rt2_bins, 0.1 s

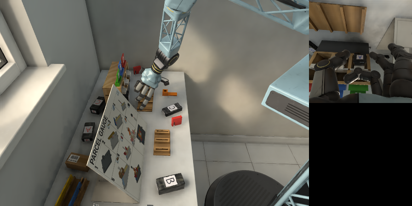R 738 310 125, 36 39 -85, -74 67 0, 56, tips 0 -43 176, 30 87 178, 0 37 179, -30 -25 119. Base. Camera 18 814 840, 57 -48 -67, -65 -76 0

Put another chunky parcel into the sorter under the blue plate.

0 128 128 128 128 128 128 138 128 128 127 128 128 128 128 129 128 128 128 128 128 128 128
